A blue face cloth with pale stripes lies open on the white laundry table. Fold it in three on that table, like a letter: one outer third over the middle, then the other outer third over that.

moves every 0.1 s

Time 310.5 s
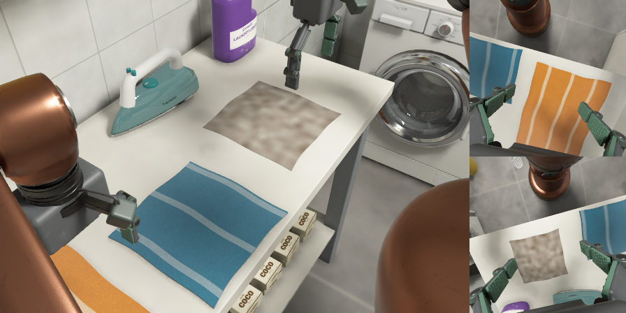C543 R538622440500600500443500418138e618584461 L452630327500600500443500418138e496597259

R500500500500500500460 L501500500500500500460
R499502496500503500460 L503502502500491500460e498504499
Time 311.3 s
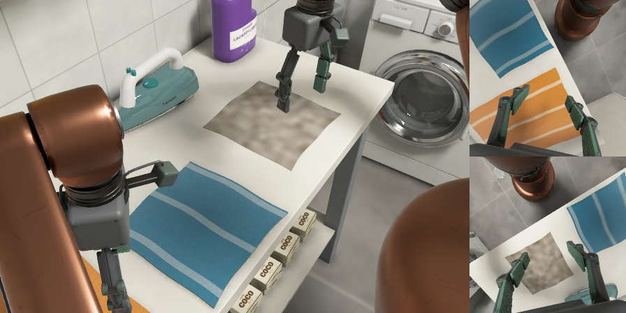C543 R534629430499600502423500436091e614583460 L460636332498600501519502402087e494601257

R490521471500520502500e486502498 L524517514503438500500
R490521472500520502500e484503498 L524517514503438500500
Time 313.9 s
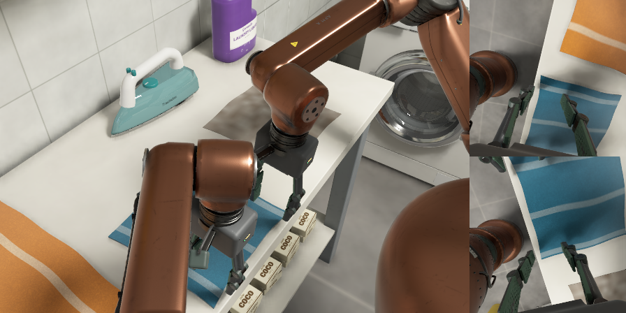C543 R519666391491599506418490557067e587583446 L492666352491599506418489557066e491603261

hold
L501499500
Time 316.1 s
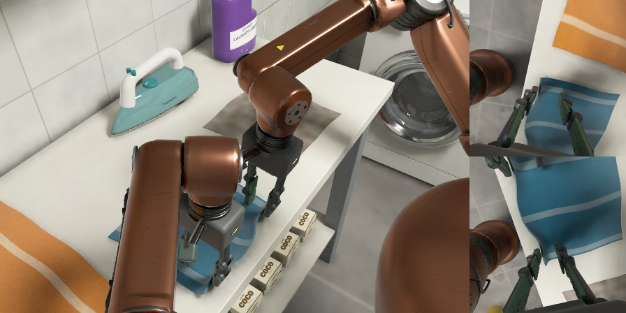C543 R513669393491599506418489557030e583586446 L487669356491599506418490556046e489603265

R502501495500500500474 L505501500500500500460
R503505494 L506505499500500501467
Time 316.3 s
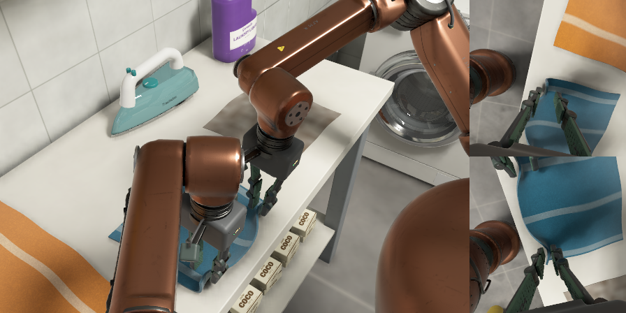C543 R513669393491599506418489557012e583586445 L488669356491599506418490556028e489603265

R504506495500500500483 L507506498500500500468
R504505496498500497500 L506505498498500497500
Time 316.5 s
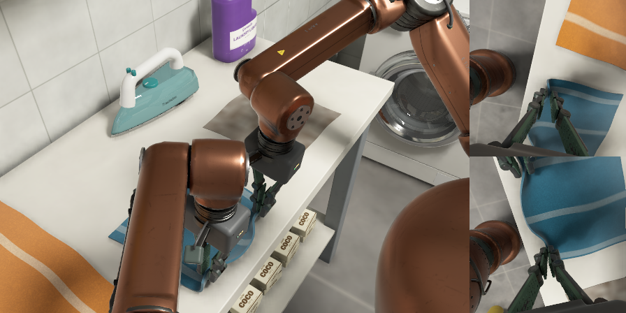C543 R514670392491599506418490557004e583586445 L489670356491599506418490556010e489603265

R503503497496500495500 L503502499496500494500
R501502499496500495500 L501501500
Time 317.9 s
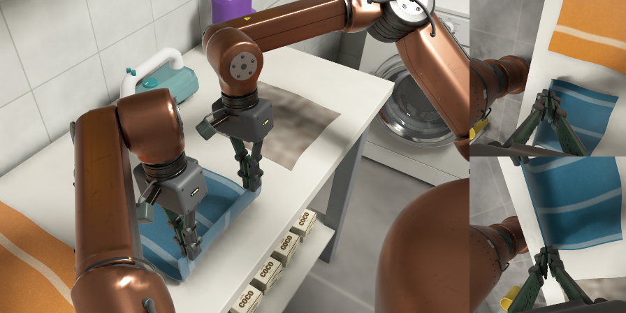C543 R507658399513599490419516556003e577592447 L480658360514599491419516556003e486600278

R470503523498500496500 L469503521497500497500
R474513520 L473513518497500498500
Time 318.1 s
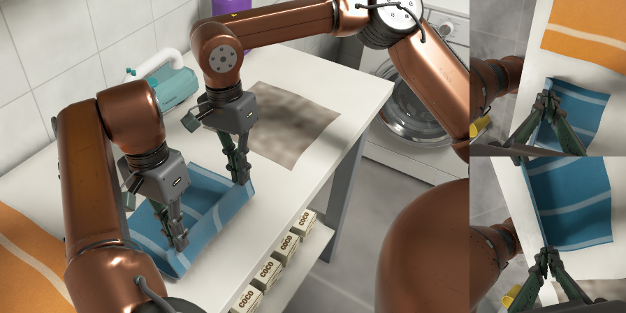C543 R502659403516598488419519556003e573596446 L474659364517598490419519556003e484601285

R479522516500500498500 L478521514
R486525511500500499500 L485524509499500500500
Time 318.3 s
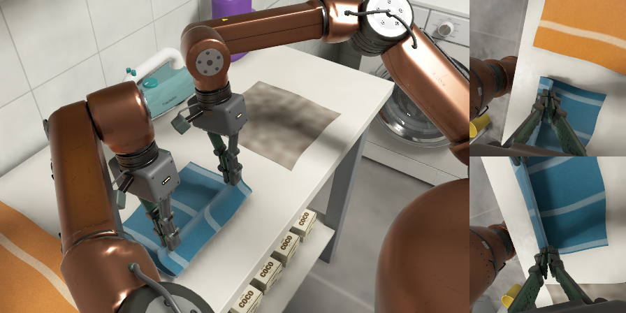C543 R498663406517598488419521556003e569599445 L470663366517598488419521555003e483603289

R492523507 L491523505
R496516504 L495516502
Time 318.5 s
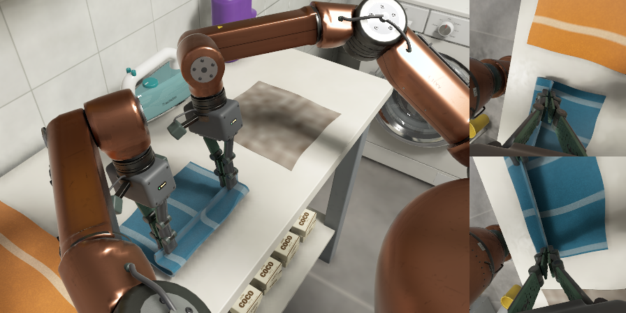C543 R496667407517598488420521556003e567602446 L469667367518598489419521556003e481604291

R497508503501500500511 L496508502499500501511
R496502504 L495502503
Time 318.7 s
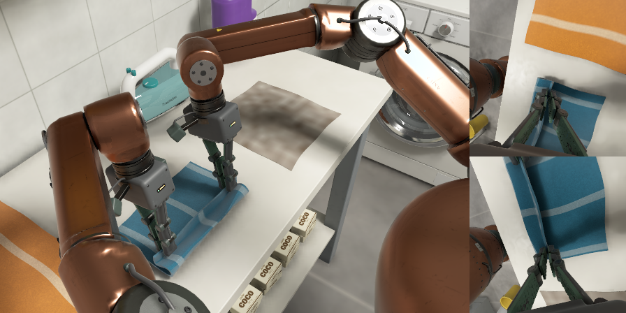C543 R496668407517598488420521556009e567603446 L468668367517598488419521555008e481605291

R493499504500500500515e495501495 L495500505500500500516
R491497505e494500493 L493498507500500500500
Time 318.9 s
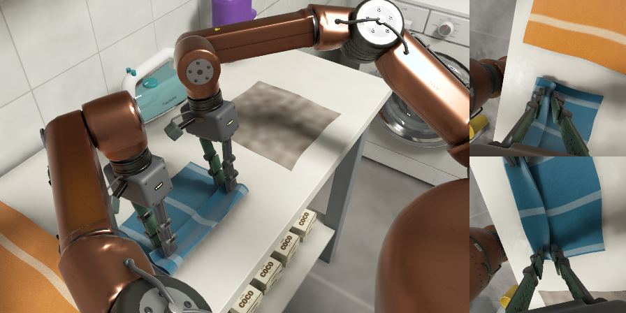C543 R494668408517598488420521556022e566603446 L467668368517598488419521555022e481605293

R489495506500500500516 L491495508500500500517
R487490508502500502500 L487490510501500502500
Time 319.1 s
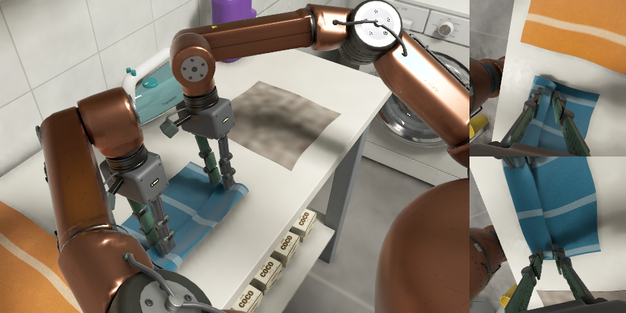C543 R492667409517598488420521556029e565603444 L465667370517598488419521555029e481605294

R484487511504500505540 L484486512503500505540
R479484515504500506533 L479484516504500506500e505492511
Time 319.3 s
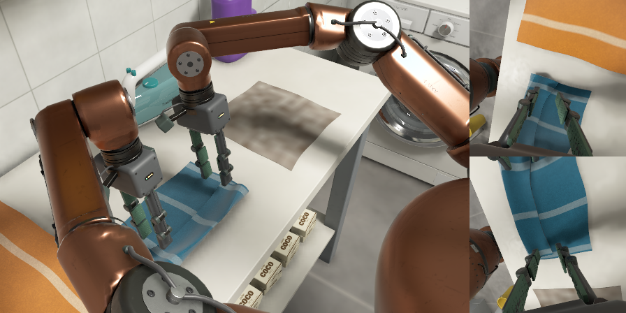C543 R489665411514599490419517556046e564603443 L462664372515598490419518556046e481605296

R473483520503500505500 L474483520504500505500
R470490523502500503500 L470489524503500504500
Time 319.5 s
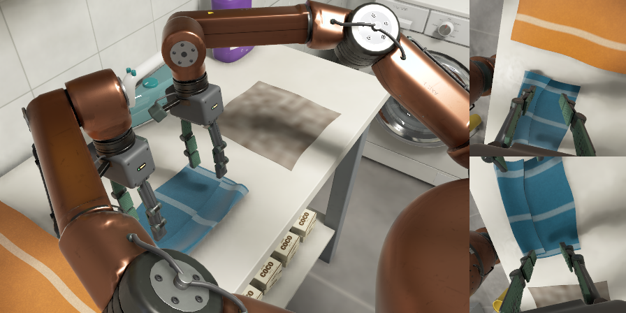C543 R484661415511599492419514556064e562603441 L457661376512599492418514556064e482603299

R469500523502500502500 L469499524
R474509519502500502500 L474509520501500503500
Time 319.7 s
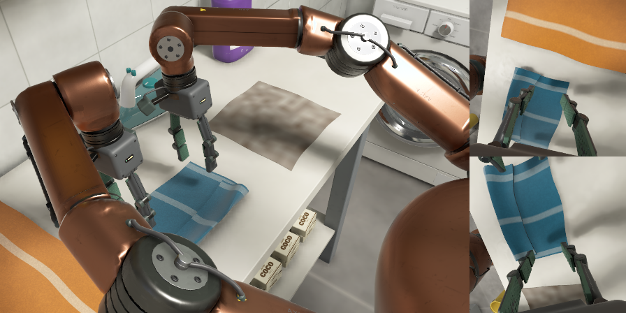C543 R478662419511599492418513556066e558607438 L451662380511599493418513556066e481604305

R480514515502500502500 L480515515
R487514510 L487514510
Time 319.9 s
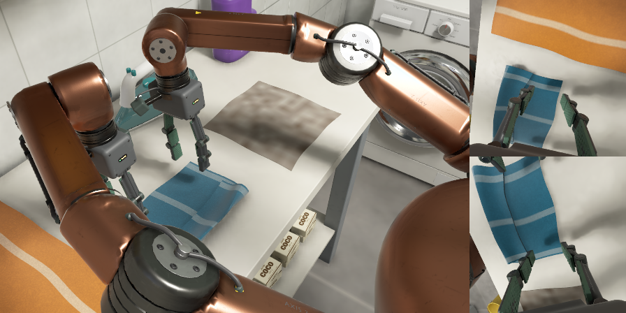C543 R475665422510599493418512557066e555610436 L448664383510599493418512556066e481606309

R493508505
hold
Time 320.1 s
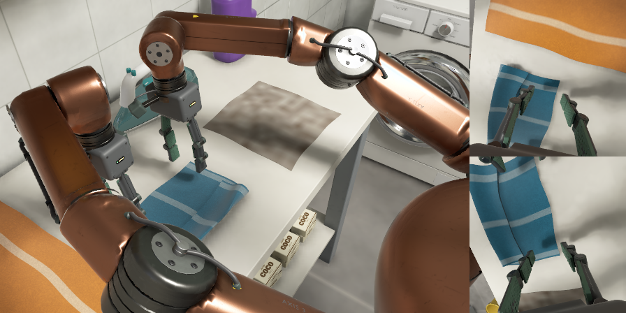C543 R474666423509599493418512557066e554612435 L446666384509599493418512556066e480608311

L501499500
hold
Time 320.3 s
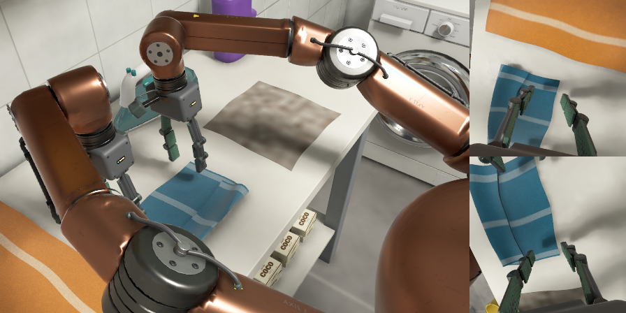C543 R474666423509599494418511557066e554612435 L447666383509599493418511556066e480607311

hold
R500507500 L500506500
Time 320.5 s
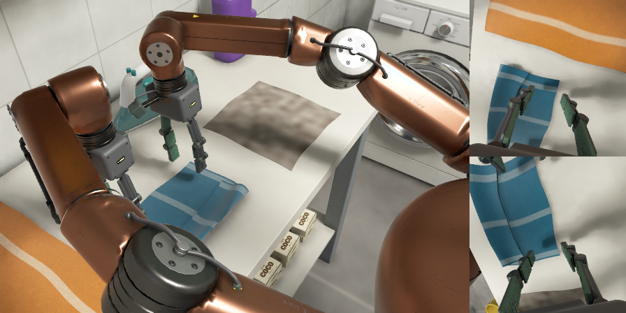C543 R474666423509599494418511557066e554612435 L447666384509599493418511556066e480607311

R500516500 L500515500501501500500
R501522500 L501521500
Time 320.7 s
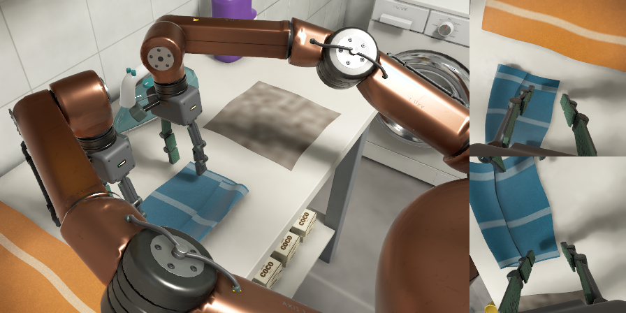C543 R474669423509599494418511557066e554613436 L447669384509599494418511557066e480608310

R501520500 L501521500
R502513499 L502514499
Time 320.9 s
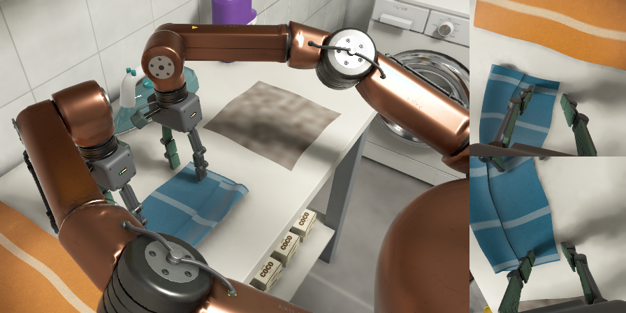C543 R474673423509599494418511557066e554614437 L447673384509599494419511557066e479610309

R503506498 L504507498
R506503496 L506503496
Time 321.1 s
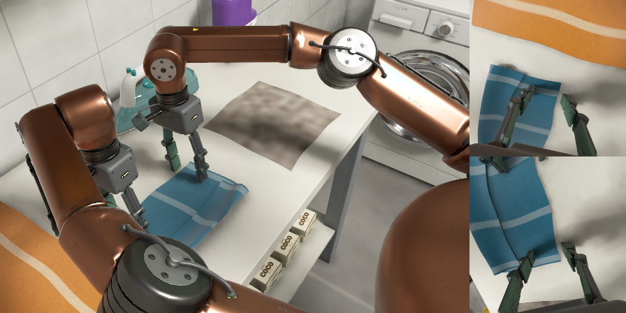C543 R474674422509599494418511557066e554614438 L447674383509599494419511557066e479610309

R510501493 L510501493
R512499491 L512497491
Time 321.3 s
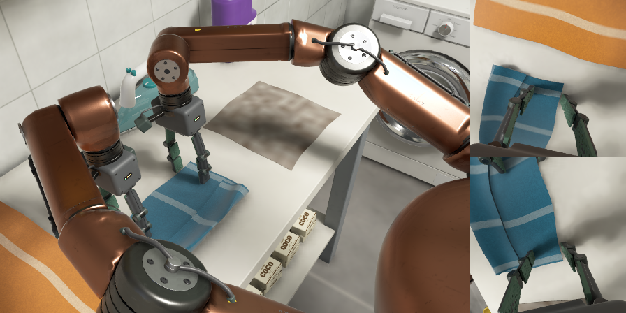C543 R476674421508599494418510557066e556613439 L449674382508599494419510557066e479610307

R511494491500500499492 L511493492499500500492
R508489493e506489499 L508488496
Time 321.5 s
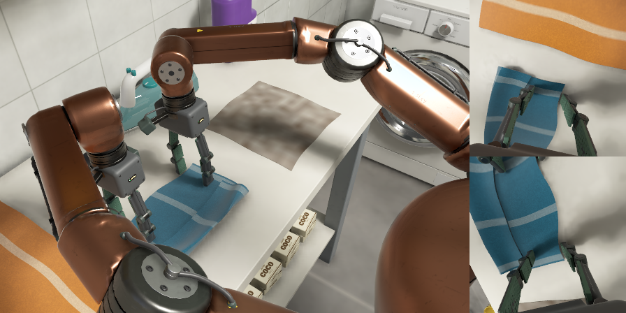C543 R478673420509599494418511557066e557611440 L451673381508599494418510557064e479609305

R504485495500500500475 L506485498500500500475
R502487496 L505487500
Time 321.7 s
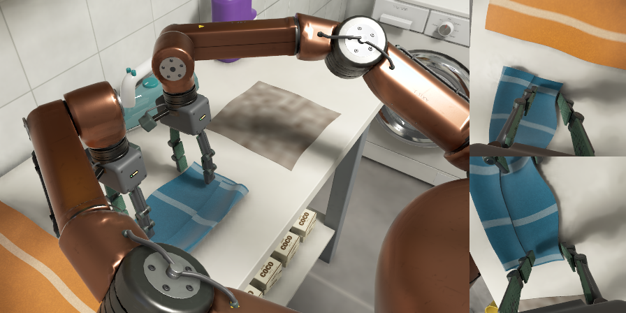C543 R478670419509599494418510557065e558609440 L452670381508599494418510557049e479608304

R499490497500500500460 L503491502500500499471
R496495498500500500462 L501496505
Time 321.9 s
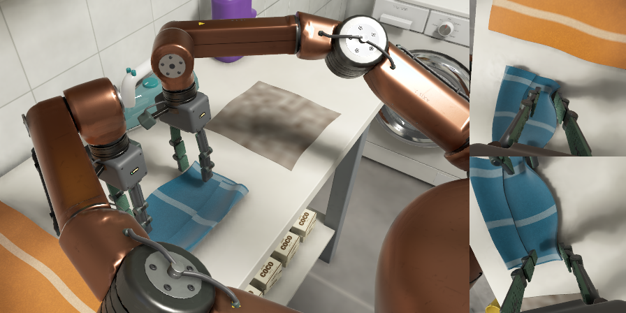C543 R478669418509599494418510557051e558608439 L452669381509599494419511557031e480607304

R495500499500500500460 L499500506499500500473
R494504500500500500462 L498503505
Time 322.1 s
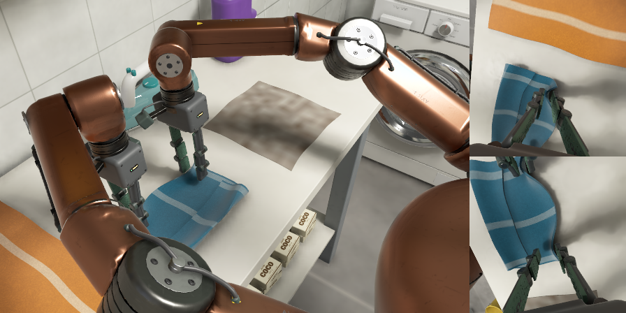C543 R477669418509599494418510557033e557609438 L452669382509599494419511557013e480607306

R494506502500500500463 L497506505500500500482
R495505503501500502500 L496505504502500502500
